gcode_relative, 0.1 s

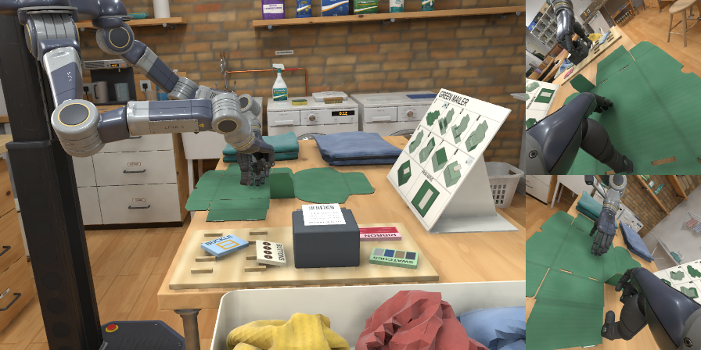R 535 -211 945, 5 11 -99, 37 92 13, 25, tips 16 19 106, 16 75 108, 6 43 74, -10 40 66, -21 39 60. L 506 56 875, 1 -4 -100, -18 98 -4, 96, tips 15 14 122, 21 -106 124, 4 -107 125, -13 -107 122, -28 -104 102. Base. Camera 627 -1327 1283, -6 96 -28, 100 5 -5

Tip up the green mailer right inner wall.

T1 G91 G1 X-8.8 Y-17.1 Z-8.5 A-1.2 B0.4 C-0.1 S24.8
T2 G91 G1 X-0.3 Y-0.2 Z0.2 A0.0 B0.0 C0.0 S90.0
